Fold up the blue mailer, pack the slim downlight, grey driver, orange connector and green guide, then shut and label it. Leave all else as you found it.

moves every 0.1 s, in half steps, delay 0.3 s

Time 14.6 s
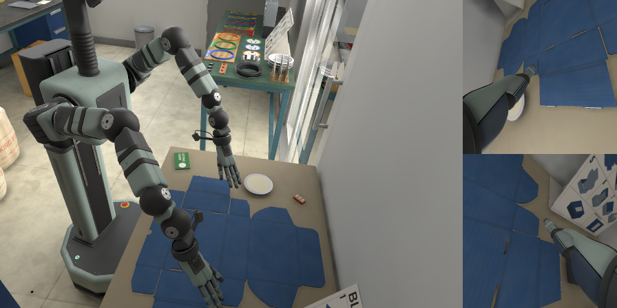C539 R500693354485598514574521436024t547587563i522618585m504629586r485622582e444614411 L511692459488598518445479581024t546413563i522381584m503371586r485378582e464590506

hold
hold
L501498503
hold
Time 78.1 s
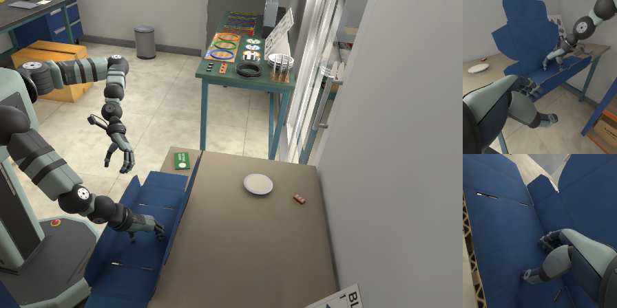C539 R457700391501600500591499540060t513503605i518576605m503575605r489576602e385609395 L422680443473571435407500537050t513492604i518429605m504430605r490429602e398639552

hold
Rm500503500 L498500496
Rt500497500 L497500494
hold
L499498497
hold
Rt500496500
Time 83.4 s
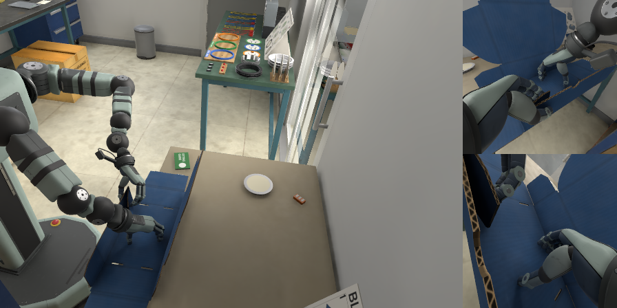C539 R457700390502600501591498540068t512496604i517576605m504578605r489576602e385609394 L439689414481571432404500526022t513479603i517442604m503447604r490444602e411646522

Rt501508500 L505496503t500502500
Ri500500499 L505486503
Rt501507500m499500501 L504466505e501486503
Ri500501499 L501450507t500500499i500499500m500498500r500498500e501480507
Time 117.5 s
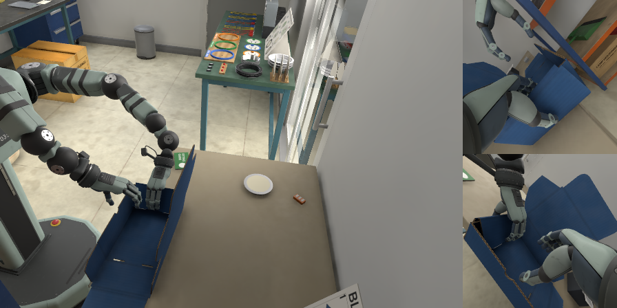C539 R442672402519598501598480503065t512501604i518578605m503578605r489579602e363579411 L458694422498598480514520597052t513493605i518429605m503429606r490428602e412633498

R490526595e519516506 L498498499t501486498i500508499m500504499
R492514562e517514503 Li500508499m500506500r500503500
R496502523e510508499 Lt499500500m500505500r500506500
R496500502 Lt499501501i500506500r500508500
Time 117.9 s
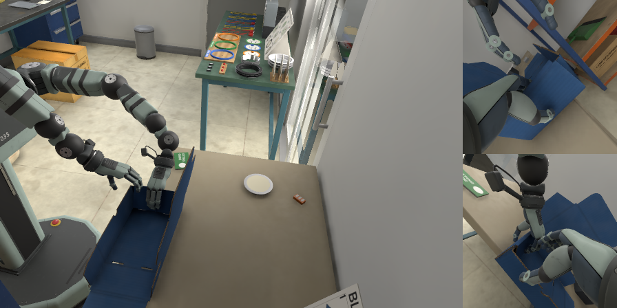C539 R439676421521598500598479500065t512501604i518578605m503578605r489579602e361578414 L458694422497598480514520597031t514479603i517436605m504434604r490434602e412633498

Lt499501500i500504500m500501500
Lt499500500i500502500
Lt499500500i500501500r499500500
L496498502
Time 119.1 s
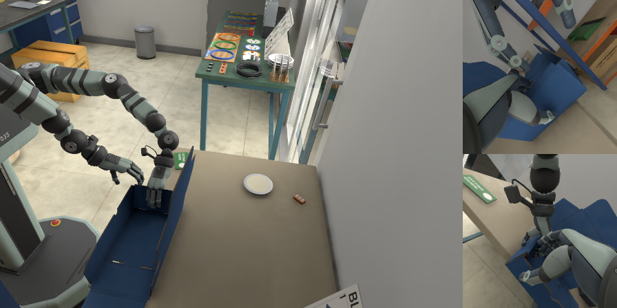C539 R438677426521598500598479500065t512501604i518578605m503578605r489579602e362579415 L458694422498598480514520597035t513485605i517438605m504437606r489440603e412633499

R496522502500502500500e523516488
R497522501e522516485
R498518499e521516484
R498514499e519514483
R497514501e519514483
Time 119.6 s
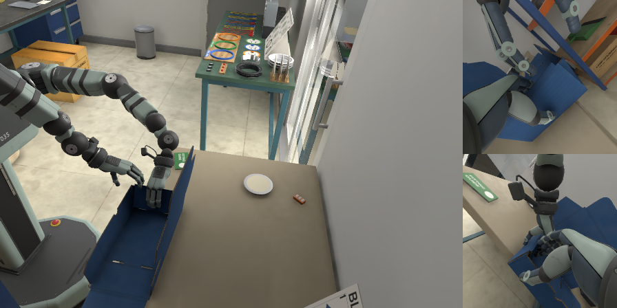C539 R438681427521598500598479499065t512501604i518578605m503578605r489579602e365582413 L458694422498598480514520597035t513486605i517438605m504437606r489440603e412633499

R497518501e519516483
R498520499e517516487 L498496499t500499500i500499500m500499500
R500518500i501498501 L502492497t500501500i500497500m500497500r501497499
L503488495502502501500t500503500i500494500m500495500r501494499
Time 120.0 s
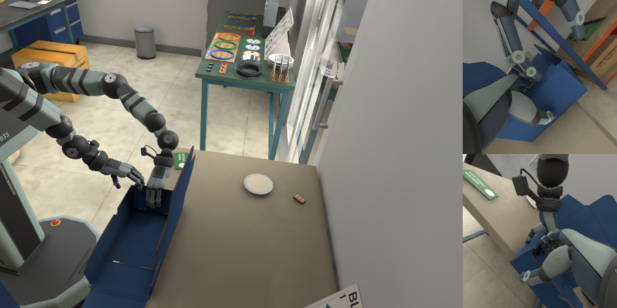C539 R438682427522598500598478499065t512501604i517579605m503578605r489579602e367583411 L458694422498598480514520597035t512486605i517438605m504437606r489440603e412633498

L505488496504502500500t500503500i500494500m500495500r501493499
Ri501497501 L505486496t500500499i500497500m500498500
Ri501497501 L503486495500500500500t501503500i500496500m500497500r500495500
Ri501496501 L502486497496500500500i500498500m500497500
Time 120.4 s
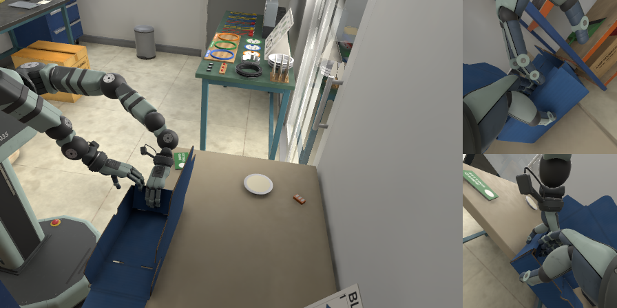C539 R438683427524597500597476499066t512500604i517580605m503578605r489579602e368584409 L458693422497598481514520597041t512488605i517435605m504434606r490437602e412632497

L502486497495500502500
L501488498
Ri500495501
Ri499495501 Lt500498499
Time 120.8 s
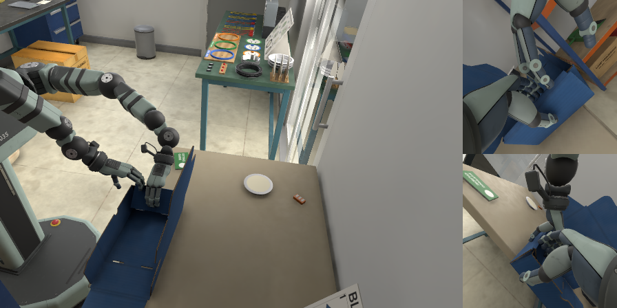C539 R439683427524597500597476499066t512500604i518580605m503578605r489579602e368584409 L458690421497598481515519597050t513493605i518430605m504430606r490430602e411631496

Lt500496500i500502500m500501500r500502500
Ri499495501 Lt500490500i500506500m500503500r500505500
Lt500487499i500507499m500504499
Ri500495501 Lt500491500i500504500
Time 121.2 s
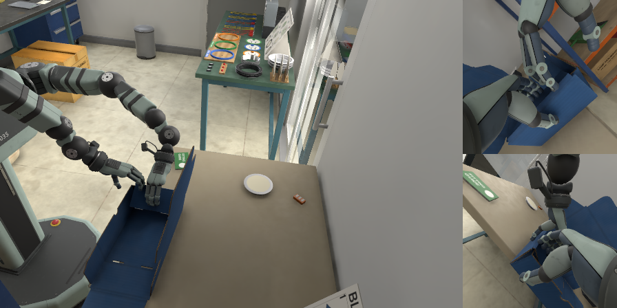C539 R439683427524597500597476499066t512500604i519579605m503578605r489579602e368584409 L459688421497598479515521597052t513494605i518430605m504429606r490429602e411631496

Ri500495501 L499500497498500499500i500502500m500502500r500504500
Lt500496500
Ri501495500 Lt500497500i500500501
Ri501494500 Lt500498500i500499500m500499500
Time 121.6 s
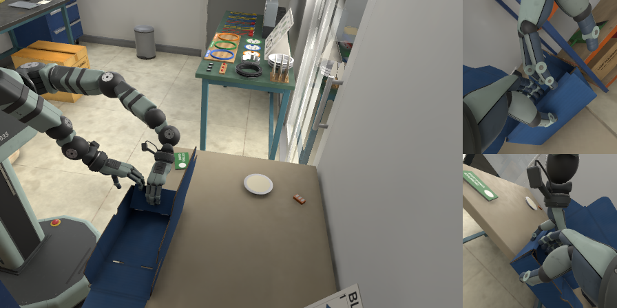C539 R439683427524597500597476499066t512500604i517579606m503578605r489579602e368584409 L459688421497598479515521597044t513490605i518434605m504432605r490434602e411631496

R497512498i502494500 Lt500499500
R497500498
R500496496
R505498491 Lt499499500
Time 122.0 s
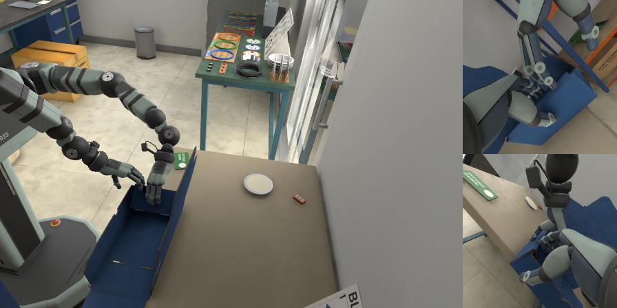C539 R439683427524597500597476499065t512500604i517579605m503578605r489579602e368584409 L459688421497598479515521597045t513491605i518434606m504433605r490437602e411631496

R504506489i500497501
R500516491
R498520495i499501501
R498522495i499502500 Li500497500m500498500r500494500
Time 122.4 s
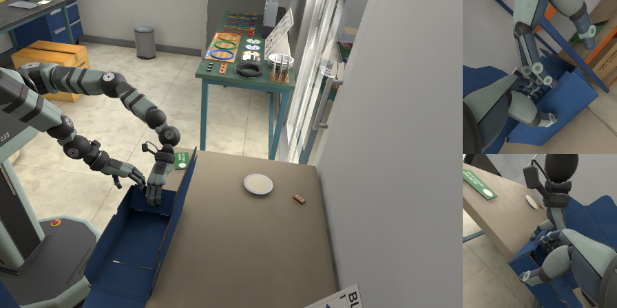C539 R440682426522598500598478499063t512500604i519574605m503578605r489579602e368583408 L459688421497598479515521597047t513492605i518433605m504432605r490437602e411631497

Ri499502500 Lr500492500
Ri498503500
Ri498504500
hold
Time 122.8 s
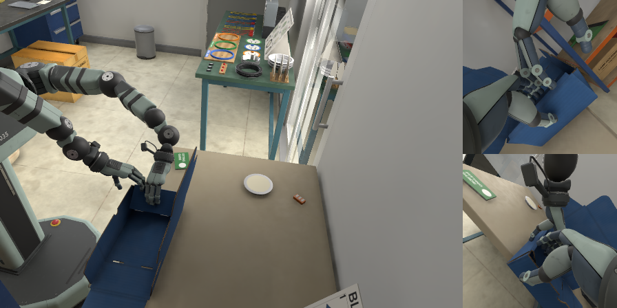C539 R440682426524597500597476499063t512500604i519574606m503578605r489579602e369584407 L458688421497598479515522597047t513491605i518432605m504432605r490436602e411631496

Ri499501500
hold
R498516496
R498518496
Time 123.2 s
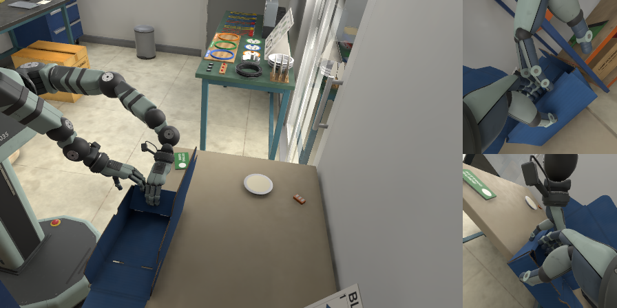C539 R440683425524597500597476499066t512500604i518579605m503578605r489579602e369584407 L459688421497598479515522597048t513491605i518430605m504430605r490429602e411631496

R498522496i499498501
Ri500497501
R498522495
R500524496i500495501
hold
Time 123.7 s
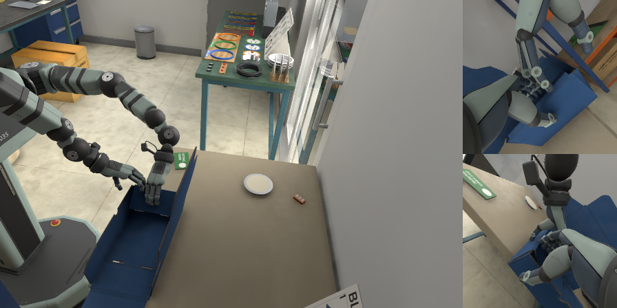C539 R440683426524597500597476499067t512500604i517581605m503578605r489579602e369585408 L458688421497598479515521597049t513491605i518430605m504430605r490429602e411631496

hold
Ri500494501
L501506498504500500500
L501510498512500500500
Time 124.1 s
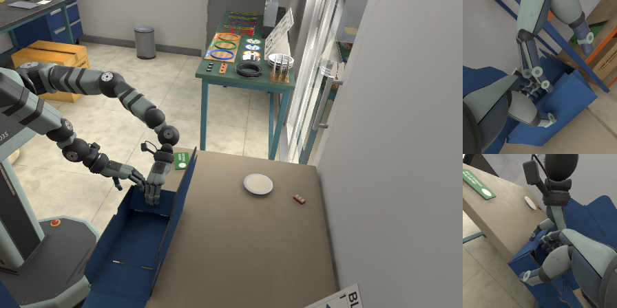C539 R440683426525597500597475499066t512500604i517580605m503578605r489579602e369585408 L458688421497598479515521597049t513491605i518430605m504430605r490429602e411631496

Ri501494500 L500514500515500497500t500497500i500504500r500503500
Ri501493500 L501516503514500499500t500495500i500501500r500505500
L502516504512500500500t500499500r500506500
R498524496 L503516506510500499500t500494499i500503500m500502500
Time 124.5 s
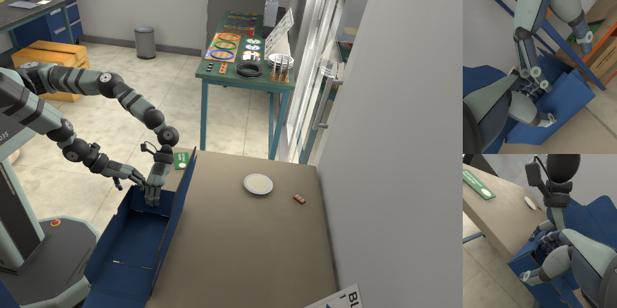C539 R440683426525597500597475499066t512500604i517580605m503578605r489579602e369585408 L458689421498599484515517597048t513491605i518430605m504430605r490429602e411631494

Ri500492502 L502514505508500498500t500494499i500505500m500503500r500501500
Lt500494499m500503500r500501500
R498526496 Lm500503500
Ri499491502
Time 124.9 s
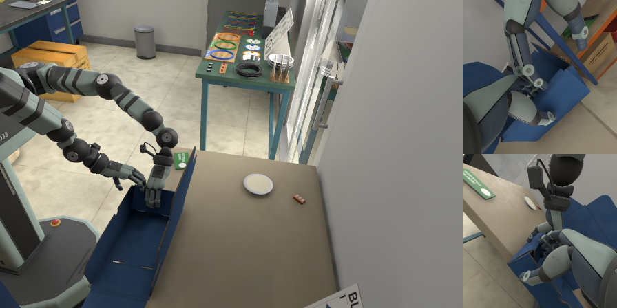C539 R440683425525597500597475499066t512500604i518580604m503578605r489579602e370585408 L458691422499600491515509598043t513486604i518431605m504430605r490434602e410630491

Ri499491501
Ri499490501
R499520497t500503500i499494500m500498500r500497500 L502506501t500498500i500502500m500501500
R502506497t500508501i500496501 L500502500499498502500t500501500i500500501m500500501r500500501
R505496496498500508500t501519500i499489501m500495500r500494500 L501498498i500499500m500499500r500499500
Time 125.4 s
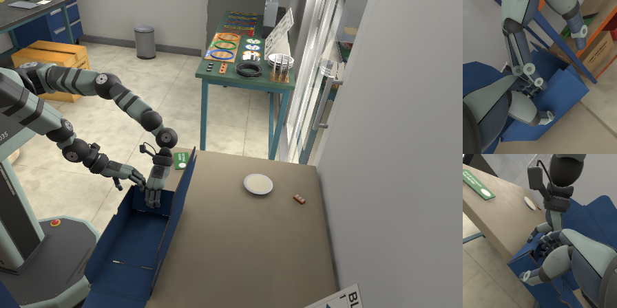C539 R440683425526597500597474499066t512500604i518580605m503578605r489579602e370585408 L458691422500600491515508598041t513485604i518432605m504431605r490434602e410630490

R504488498500500500500t502533495i499480500m500490499r500495500 L500494496497500501500i500499500
R500490496500502488500t504543486i499473497m501485498r500496500 L498494495497500501500t500501500i500499500m500498500r500498500
R498498496500502475500t499489500i500500499m500499500 Li500499500
R498506499498500467500t498473504m500504501e523524516 L493496501m500499500r500499500
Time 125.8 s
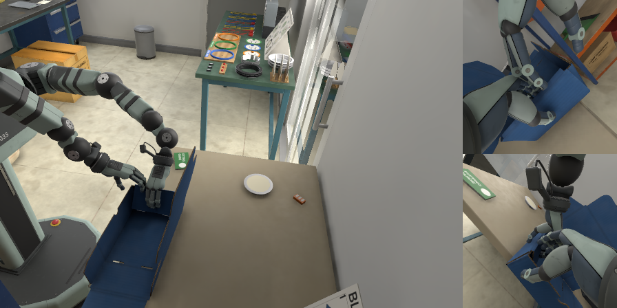C539 R441682425524597500597476500055t513508605i518576606m503575605r489575602e369584407 L459691421499600491515509598043t513486604i518431606m504431606r490433603e410629491

R498510499499500465500t498470506e535536504
R498516499500500472500t499489501i500498500m500495500r500493500e536540497
R503520499t499493500i500498500m500497500r500497500 Li500501500
R503516499t499493500i500499500m500499500r500499500
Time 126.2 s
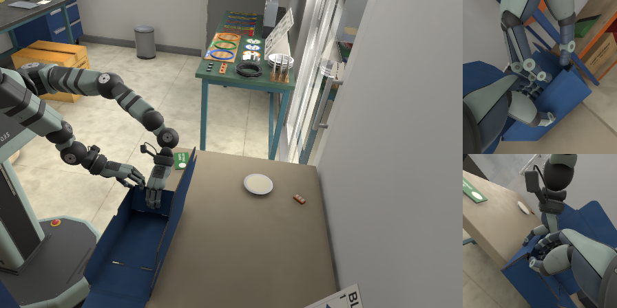C539 R442681425542591499591458499039t513518604i517568605m503570605r489572602e372587410 L459690421498599489515511598046t513488604i518430605m504429606r490431602e410629492

Rt500493500i500502500m500502500
R500512500500500500500t500493500i500502500 Lt499499500
Ri500502501 Lt499498500r500502500
Rt501494500
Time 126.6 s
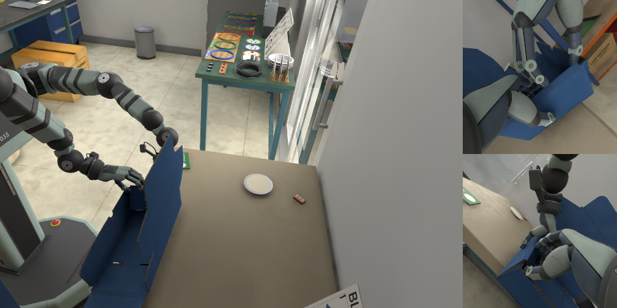C539 R443683424550587499587450499043t512512604i517567605m503567605r489568602e374590409 L459690421499599489515511598046t513488604i518430605m504429605r490431602e410629492

Rt501494500i500502500
R501512498t501499500i500496500m500496500r500496500 Lr499502500
R503512499t501500500i500495500m500495500r500495500
R505512498m500495500r500495500
R507514499m500496500r500496500
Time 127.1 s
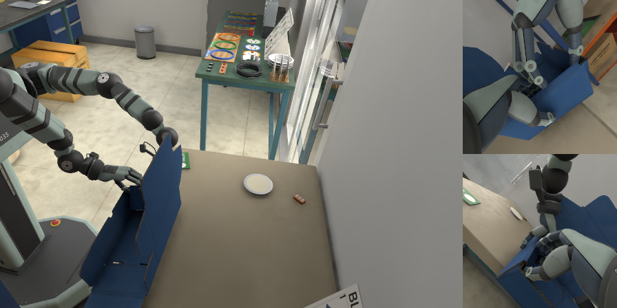C539 R443683425550586500586450499046t512511604i517569605m503568605r489569602e374591409 L458690421499599489515511598046t512488604i518431605m504429605r490431602e410629491

Lm500501500
R504514500i500495500 Lm500502500r500503500
hold
Ri500494500 Lt501498500
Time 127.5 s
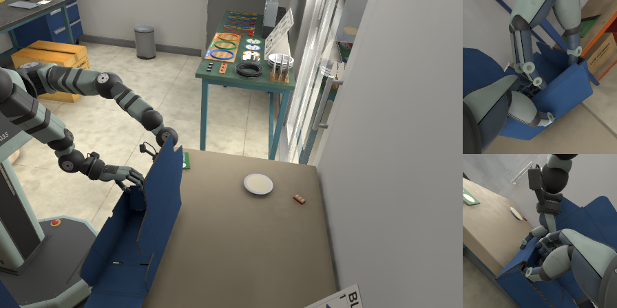C539 R443682425550587500587450499043t511510604i518568606m503562605r489562603e374591409 L458690421499599489515511598045t512488604i518431605m504429605r489431602e410629491

Lt501498499
hold
Ri500494499 Lr501502500
Rt501504500i500498499m500499500r500497500
Rt502509500i500495499m500498500r500496500 Lt501497500
R503512499r500498500
R505506498t502506500i500496500m500502500r500502500
R507500499t502502500i500499500m500505500r500507500
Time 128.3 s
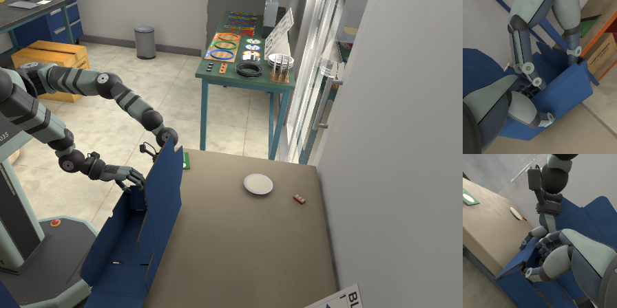C539 R444682425550587500587450499043t511509604i518567606m503561605r489561603e374591409 L458690421499599489515511598045t512488604i518431605m504430605r490431602e410629491

R507496499t501500500m500506500r500507500
R507492499
R504488500t502501501 Lt502497501
R504486500
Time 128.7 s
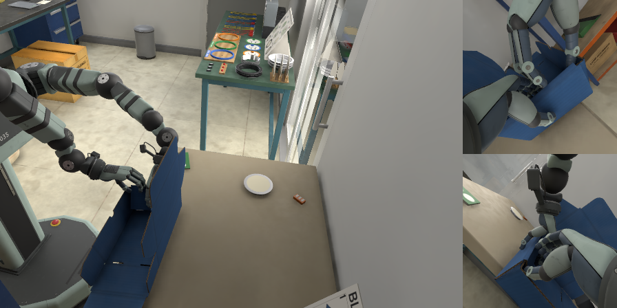C539 R444682424549587499587451499039t512512604i518565605m503562605r489562603e374590409 L459691421498599489515511598044t512487604i518431605m504430605r490432602e410629491

R502486501t502502500
R502486501t502502500 Lr499500500
R500486500t502502500 Lr500499500
R500482500
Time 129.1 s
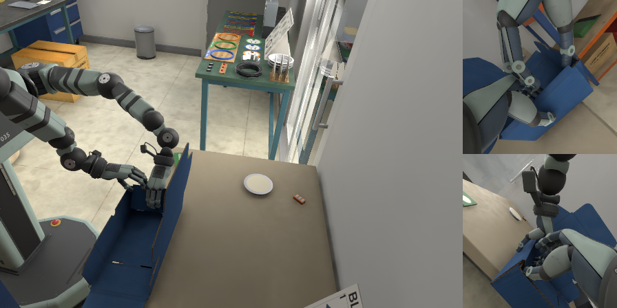C539 R446680424550587499587450499042t512511605i518566605m503566605r489566603e373589408 L459691421498599489515511598045t513488605i518430605m504430605r490432602e410629492

R498476499 Lt500497499m500501500r500499500
R497474501t499500500 Lt500497499
R496472500t499499500 Li500501500
R496478500 Li500502499m500502499
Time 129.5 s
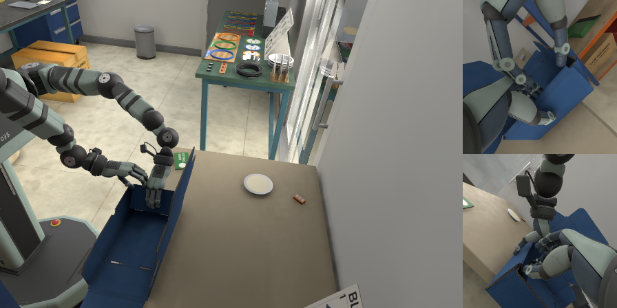C539 R446677424550587499587450499040t514513605i518566605m503565605r489566603e371587408 L459690421498599489515511598045t514488605i518430605m504430606r490432602e410629492

Lt499497499
Lt499498499
hold
hold
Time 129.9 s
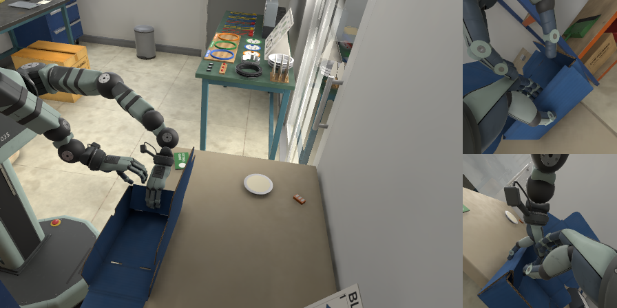C539 R446672424550587499587450499041t513513605i518566605m503566605r489566603e368583407 L459691421498599489515511598044t513487604i518430605m504430605r490432602e410629492

R497498501
R486502497 Li500501500
R465506492 Li500501501
R454514488 Lt499498501m500501501
R456522489
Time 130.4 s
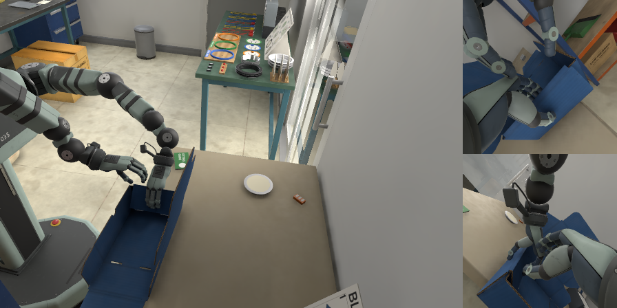C539 R446672424550587499587450499041t513513605i518566605m503566605r489566603e368583407 L459691421498599489515511598044t513487604i518431604m504431605r490432602e410629492

R471536490
R487548495
R504544498
R513526498
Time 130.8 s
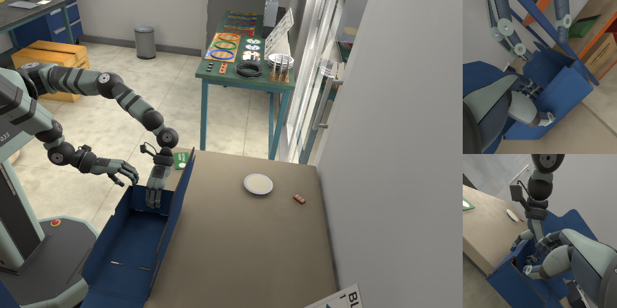C539 R438675422550587500587450499041t513513605i518566605m503566605r489566603e367583407 L459691421498599489515511598044t512487604i518431605m504431606r490432602e410629492

R518510496 Lt500498499
R515502497 Li499500500m500501499
R514500496
R510500499
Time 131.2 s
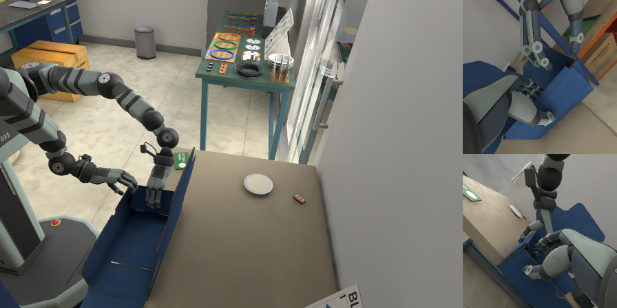C539 R439683421550587499587450499041t513513605i518566605m503566605r489566603e373589408 L459691421498599489515511598044t512487605i518431605m504431606r490432602e410629492

R510498499
R510498499 Li501500500
R507498499
R503500499 Li501501499
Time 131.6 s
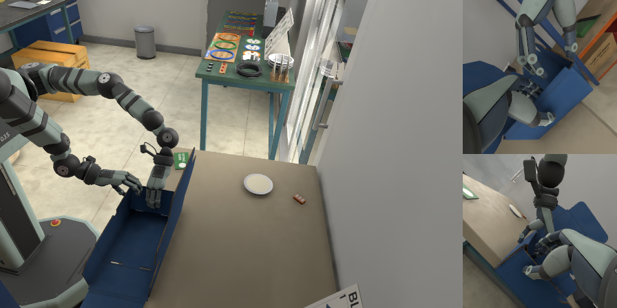C539 R442684420550587499587450499042t513512605i518566605m503566605r489566603e374590407 L459691421498599489515511598043t512487604i517431605m504431605r490432602e410629492

Rt500501499 Lt501499500
Lm500501500
hold
Rt499502500
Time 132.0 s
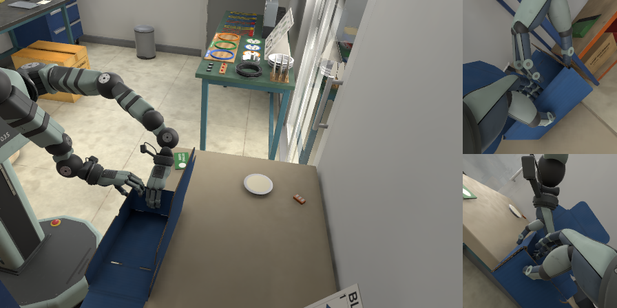C539 R444684420550587499587450499042t513512604i518566605m503566605r489566603e374590407 L459691421498599489515511598043t512487604i518431605m504431605r490432602e410629492

R497498501 Li500500501
hold
hold
R497498501 Lm500500501
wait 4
Li499500499
Lm500501499
hold
Rt500501501
Lt501499501i501500501
hold
hold
hold
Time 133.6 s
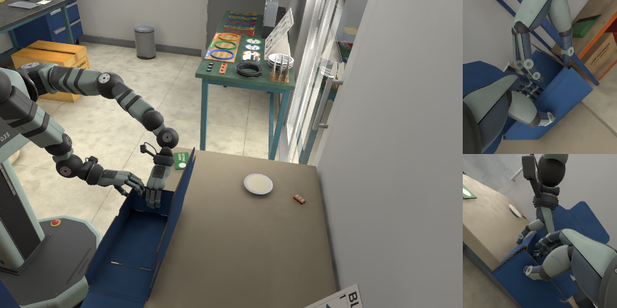C539 R443683420550587499587450499041t512512605i518566605m503566605r489566603e374590407 L459691421498599489515511598044t513487604i517431605m504431605r490432602e410629492

Rt500501499 Lt501500500
hold
Lt500500499i500501499
hold
Lt500499499
hold
Lt500499500m500500501
Li500500501
hold
Rt501501500
Lt499499500m500501500
hold
hold
Li500500499m500501499
Rt500501500
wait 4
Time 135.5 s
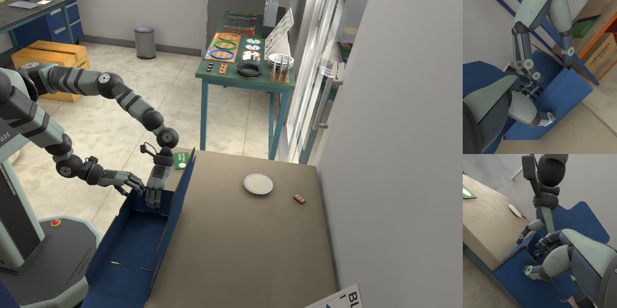C539 R443683420550587499587450499041t513513604i518566605m503566605r489566603e374590407 L459691421498599489515511598044t512487604i518431605m503431605r490432602e410629492

Rt499501500 Lt500499500
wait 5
Lm500500501
Li500500501
hold
R496500500 Lm501501500
hold
R495500502
R495498502t500499500
R495498502
R495498502
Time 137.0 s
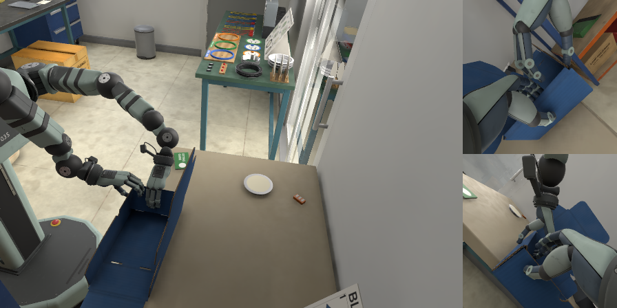C539 R443684420550587499587450499041t512513604i518566605m503566605r489566603e374590407 L459691421498599489515511598044t512487604i518430606m504431606r490432602e410629492

R495498502 Lm499501499
R493498501
R493500501
R495500502
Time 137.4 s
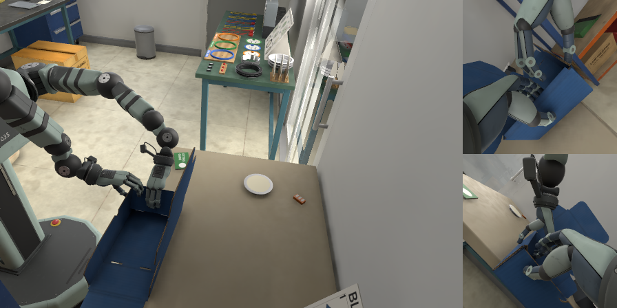C539 R442684420550587499587450499041t512512604i518566605m503566605r489566603e374590407 L459691421498599489515511598044t512487604i518430606m504431606r490432602e410629492

R494500503
R492498502 Lt501499500i500501499
R490498501 Lm500501500
R490498501
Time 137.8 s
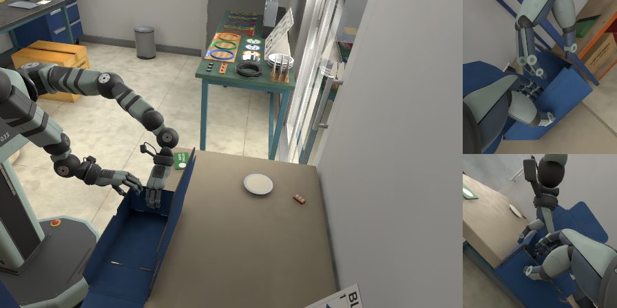C539 R442684420550587499587450499041t512512604i518566605m503566605r489566603e374590407 L459691421498599489515511598044t512487604i518430606m503431605r490432602e410629492

R489498503
R489498503
Lm501500501
Li500500501
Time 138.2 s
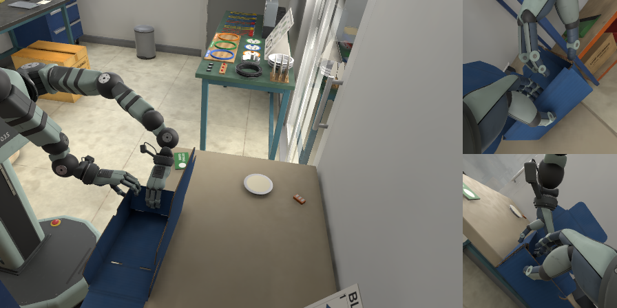C539 R440683421550587499587450499041t512512604i518566605m503566605r489566603e374590408 L459691421498599489515511598044t513488604i518431605m503431605r490432602e410629492

hold
Lt500499500m500501500
R495494497
R487468486
R481436473t500499500i500502500m500502500r500502500
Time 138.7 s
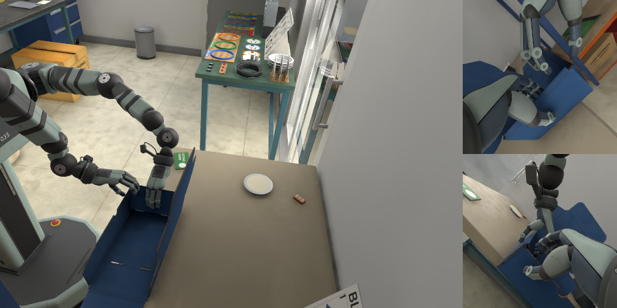C539 R439683421550587499587450499041t512512604i518566605m503566605r489566603e373589408 L459691421498599489515511598044t513488604i518430605m504430606r490432602e410629492

R491412467500502504500t500495500i500506500m500505500r500505500
R507402467501506510500t500492500i500509500m500508500r500508500 Lt499499500i499501499
R523398467502506513500t500492500i500508500m500508500r500508500
R530400467501506514500
